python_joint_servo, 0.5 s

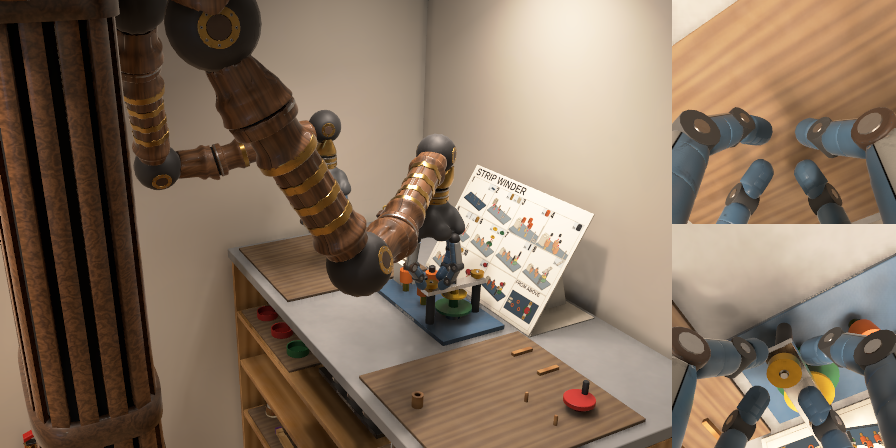R joints 11 25 -48 90 19 -107 24, 621 6 126, 0 0 -100, 96 29 0, 42, tips 0 -31 179, 32 0 179, 0 31 179, -31 0 179. L joints 85 29 -89 105 30 -104 26, 551 393 108, 0 0 -100, -97 -25 0, 33, tips 0 26 178, 27 0 179, 0 -26 178, -27 0 179. Torso joints 603. Base. Camera -222 -1219 826, 41 83 -36, 89 -45 -1
right.servo_j([0.184, 0.444, -0.844, 1.574, 0.336, -1.861, 0.420])
right.gripper.move(0.042)
right.move_thumb(0.000, -0.031, 0.179)
right.move_index(0.032, 0.000, 0.179)
right.move_middle(0.000, 0.031, 0.179)
right.move_ring(-0.031, 0.000, 0.179)
left.servo_j([1.479, 0.502, -1.548, 1.832, 0.518, -1.808, 0.454])
left.gripper.move(0.033)
left.move_thumb(0.000, 0.026, 0.178)
left.move_index(0.027, 0.000, 0.179)
left.move_middle(0.000, -0.026, 0.178)
left.move_ring(-0.027, 0.000, 0.179)
torso.move(0.603)
base.move(0.000, 0.000, 0.000)

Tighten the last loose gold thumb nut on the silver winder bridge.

right.servo_j([0.317, 0.531, -1.077, 1.575, 0.473, -1.812, -0.501])
right.gripper.move(0.043)
right.move_index(0.031, 0.000, 0.178)
right.move_ring(-0.030, 0.000, 0.178)
left.move_index(0.027, 0.000, 0.180)
left.move_ring(-0.026, 0.000, 0.179)
